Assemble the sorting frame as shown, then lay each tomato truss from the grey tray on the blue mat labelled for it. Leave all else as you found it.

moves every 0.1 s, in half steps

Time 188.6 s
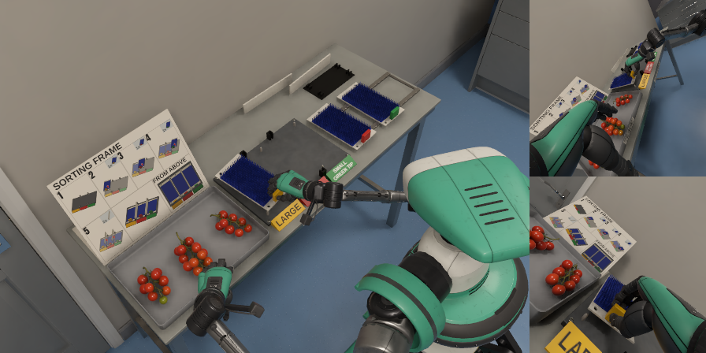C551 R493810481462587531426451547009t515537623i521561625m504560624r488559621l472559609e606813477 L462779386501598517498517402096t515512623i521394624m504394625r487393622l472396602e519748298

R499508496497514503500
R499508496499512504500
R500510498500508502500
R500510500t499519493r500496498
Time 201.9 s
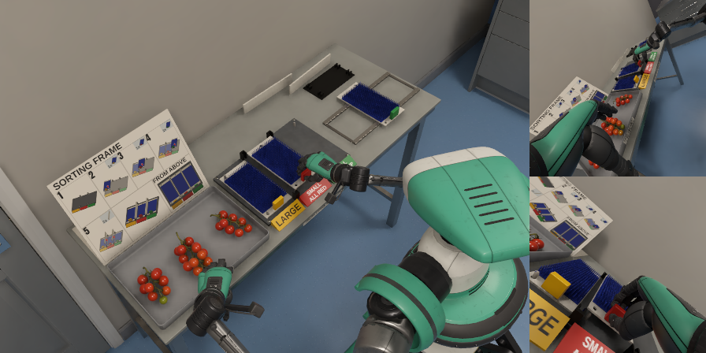C551 R516813503462586535434449555009t516535623i522559625m504559624r488559621l472556609e630813486 L462779386501598517498517402096t515512623i521394624m504394625r487393622l472396602e519748298

hold
hold
R500506498504500499500
R499514496
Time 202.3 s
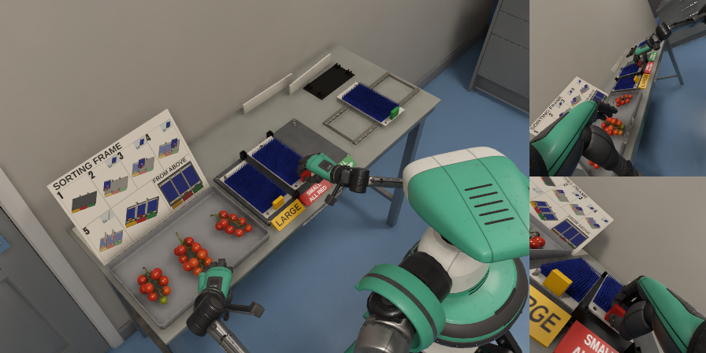C551 R516815503463586536434448554009t516535623i522559625m504558624r488559621l472556609e631813486 L462779386501598517498517402096t515512623i521394624m504394625r487393622l472396602e519748298

R498516498504500501500
R500512500
R500512498
R502514498502500500500
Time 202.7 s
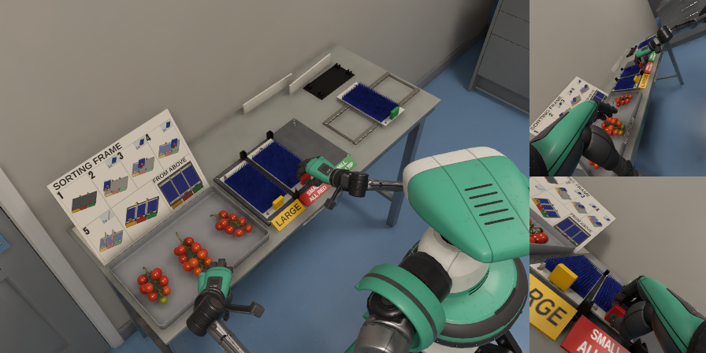C551 R516818503463585537434448554009t516535623i522559625m504558624r488559621l472556609e631815485 L462779386501598517498517402096t515512623i521394624m504394625r487393622l472396602e519748298

R502516500
R502514500
R500508500
hold
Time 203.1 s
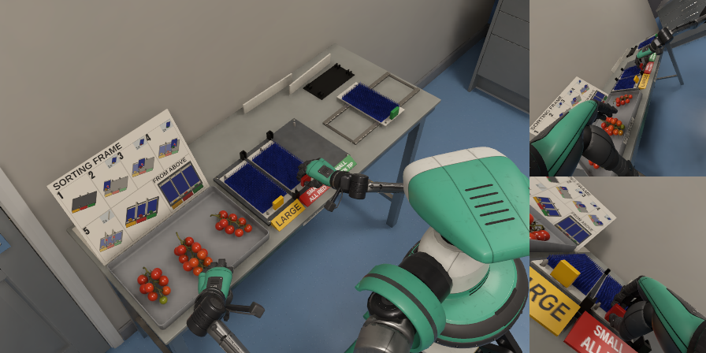C551 R516820503462585537434447554009t516535623i522559625m504559624r488559621l472556609e632815484 L462779386501598517498517402096t515512623i521394624m504394625r487393622l472396602e519748298

hold
hold
R500508500498500498500t500510497i499492497m500496498r500498499
Rt500501500i500499500m500499500r500499500
R500508500500500500500t500499500i500501500m500501500r500501500l500501500
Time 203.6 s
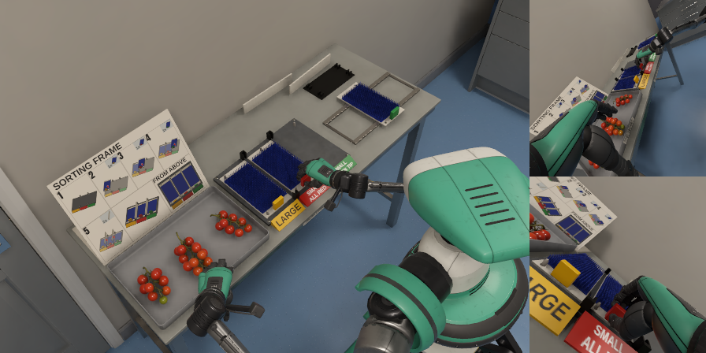C551 R516820503463585537434448554011t516535623i522561626m504560625r487560622l472556609e632815484 L462779386501598517498517402096t515512623i521394624m504394625r487393622l472396602e519748298

Rt500498500i500501500m500501500r500502500l500502500
Rt500498500i500501500m500502500r500502500l500503500
Rt500497500i500502499m500502499r500503500l500504500
Rt500489501i500510499m500509500r500509500l501509500
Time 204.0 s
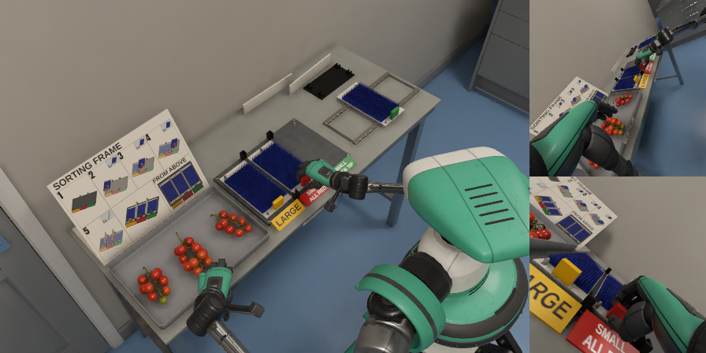C551 R516821503463585537434448554016t516532623i522563625m504562624r487563622l472560609e632815484 L462779386501598517498517402096t515512623i521394624m504394625r487393622l472396602e519748298

Rt499485502i500510500m500511501r500510500l500511500
Rt499489502r500508500l500509500
Rt499491501l500509500
Rt499490501i499501500m500501500
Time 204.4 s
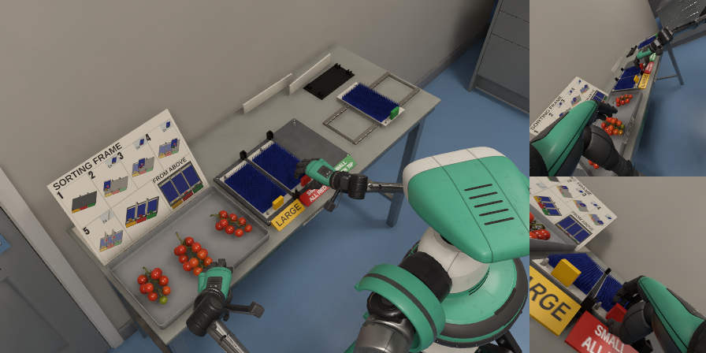C551 R516820503463585537434448554031t516527623i522572626m504572626r487573622l472573610e632815484 L462779386501598517498517402096t515512623i521394624m504394625r487393622l472396602e519748298

Rt499489501
Rt499488502
Rt499487502
Rt499487501
Rt499486501
R502494498t499485501e499492506
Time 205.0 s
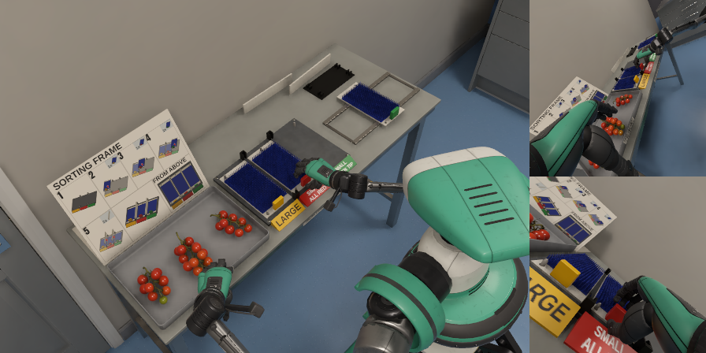C551 R516820503463585537434448554033t515525624i521573625m504572625r487573622l473575609e632815484 L462779386501598517498517402096t515512623i521394624m504394625r487393622l472396602e519748298

R502474498e493488511
R513454507t499487501e500484516
R532440522e517480524
R550450540t500505500e543474528
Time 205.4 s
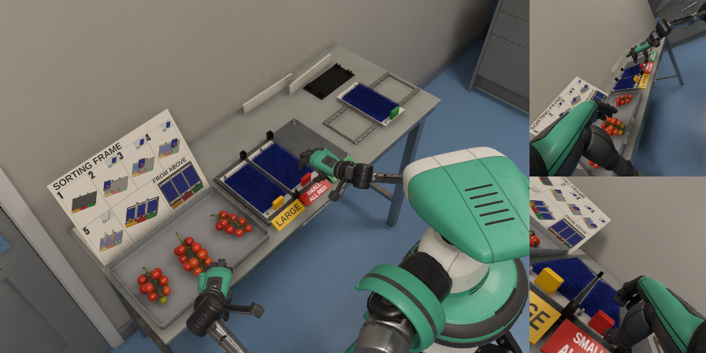C551 R520810507463585537434448554047t514510625i521573625m504572625r487573622l473575609e633812488 L462779386501598517498517402096t515512623i521394624m504394625r487393622l472396602e519748298

R567476558498500500500t501510499
R575494566
R577498567
R579498565498502502500t500502500
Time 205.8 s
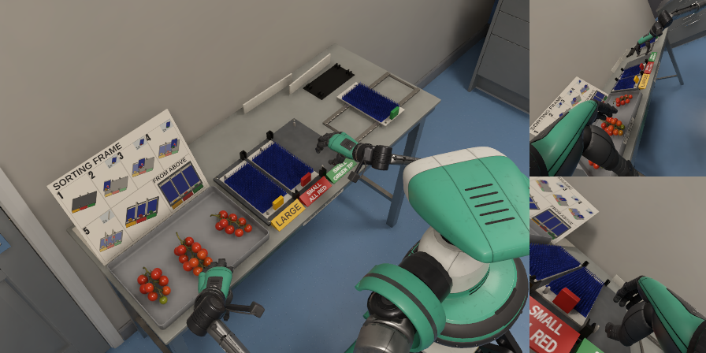C551 R536808521463586536434448554038t515520624i521573625m504572625r487573622l473575609e650805492 L462779386501598517498517402096t515512623i521394624m504394625r487393622l472396602e519748298

R582498564e593442507
R582502564e591430505
R581502566498500500500
R581502568
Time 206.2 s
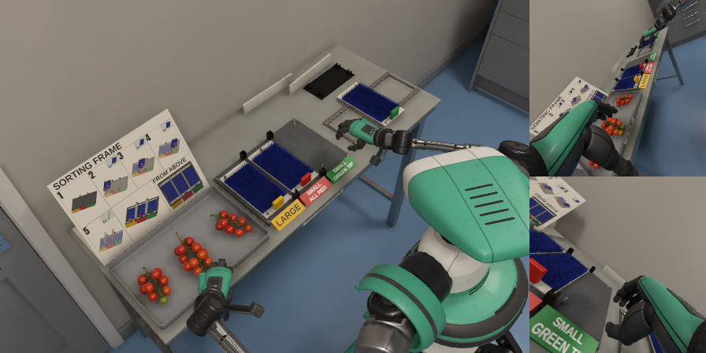C551 R554809536463586535434449555037t515521625i521573625m504572625r487573622l473575609e670790493 L462779386501598517498517402096t515512623i521394624m504394625r487393622l472396602e519748298

R581498568498502500500
R577496565
R568494561e536364502
R563496557e513342505
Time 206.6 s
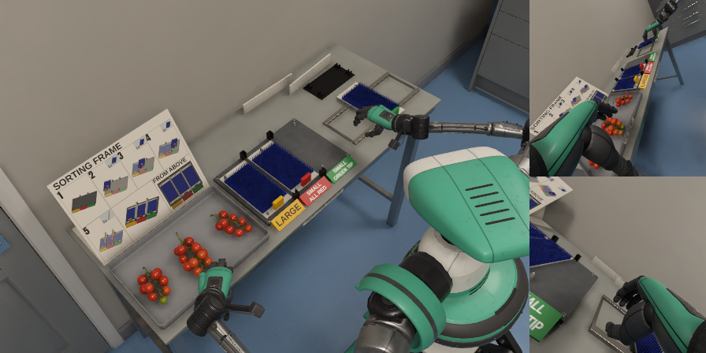C551 R570808550463586535435449556037t515521625i521573625m504572625r487573622l473575609e682766493 L462779386501598517498517402096t515512623i521394624m504394625r487393622l472396602e519748298

R568496561498500500500
R576498563
R579496565498502500500
R580498563498502500500
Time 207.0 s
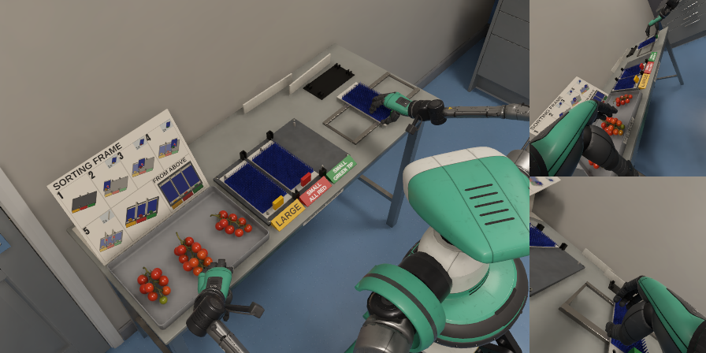C551 R586807564463587534435450557037t515521625i521573625m504572625r487573622l473575609e684746491 L462779386501598517498517402096t515512623i521394624m504394625r487393622l472396602e519747298

R578502563
R570502561498502500500
R555502547
R536502531
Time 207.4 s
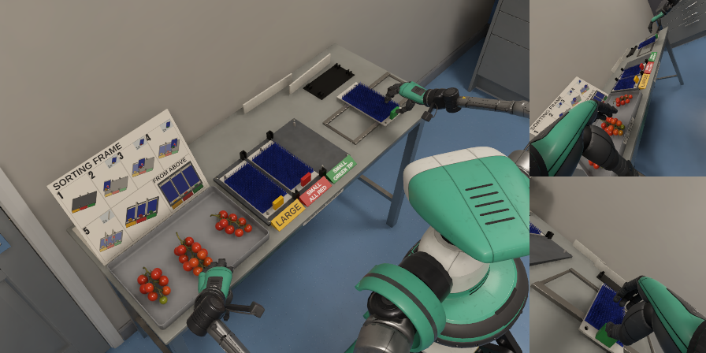C551 R599808576463587533435451558037t515521625i521573625m504572625r487573622l473575609e686747489 L462779386501598517498517402096t515512623i521394624m504394625r487393622l472396602e519747298

R515500514
hold
R500498500
hold
hold
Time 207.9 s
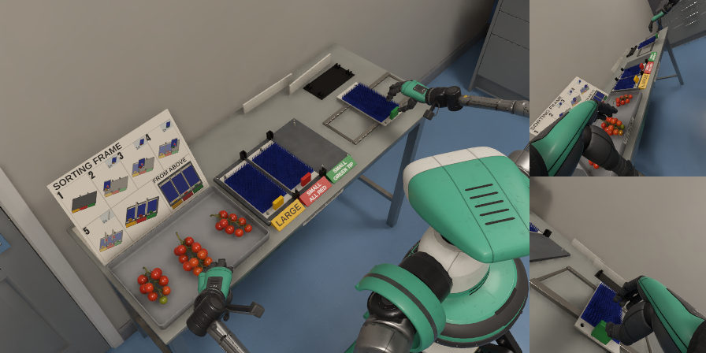C551 R600808577463587533435451558037t515521625i521573625m504572625r487573622l473575609e686747489 L462779386501598517498517402096t515512623i521394624m504394625r487393622l472396602e519747298

R502518500
R504538499
R504544499500500502500
R502542500
